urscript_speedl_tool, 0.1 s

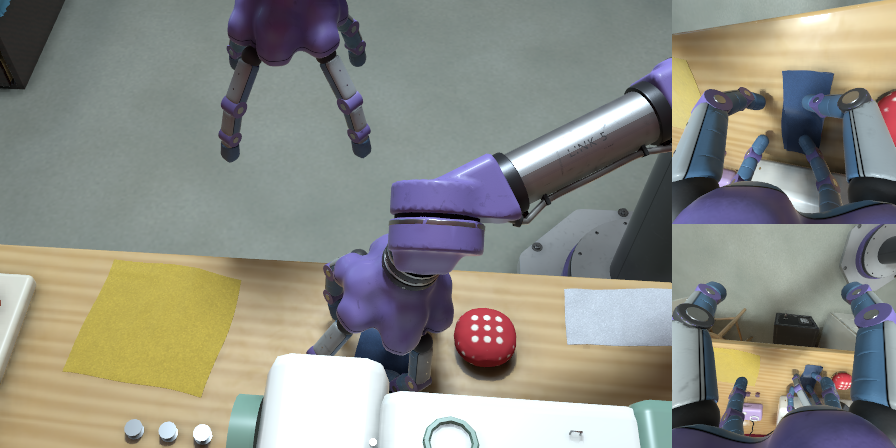R -73 705 713, 0 100 0, 72 0 -70, 195, tips 0 -110 179, 109 0 179, 0 109 179, -109 0 179. L 5 851 452, -25 97 4, 79 18 59, 77, tips 0 48 179, 49 0 179, 0 -48 179, -48 0 179. Camera 1639, -3 80 59, 100 3 0

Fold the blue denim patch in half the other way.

speedl(in_tool([0.000, 0.000, 0.000, 0.00, 0.00, 0.00]), a=5) # right
rq_move(0) # right
set_thumb([0.000, 0.000, 0.000]) # right
set_index([0.000, 0.000, 0.000]) # right
set_middle([0.000, 0.000, 0.000]) # right
set_ring([0.000, 0.000, 0.000]) # right
speedl(in_tool([0.000, 0.000, 0.000, 0.00, 0.00, 0.00]), a=5) # left
rq_move(153) # left
set_thumb([0.000, 0.000, 0.000]) # left
set_index([0.000, 0.000, 0.000]) # left
set_middle([0.000, 0.000, 0.000]) # left
set_ring([0.000, 0.000, 0.000]) # left
